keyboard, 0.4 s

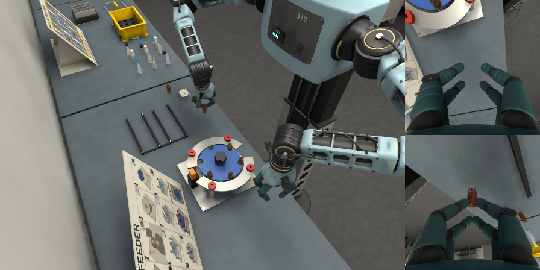R -5 795 872, 7 94 33, -98 0 19, 9, tips 18 -12 131, 19 13 131, -19 6 130, -19 -6 130. L 188 722 407, 0 100 0, 98 0 21, 28, tips 19 22 131, 19 -22 132, -19 -22 131, -19 22 131. Base. Camera 1753, -1 76 65, 100 2 0

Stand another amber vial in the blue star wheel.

R> d4 r18 s49 q6 x9
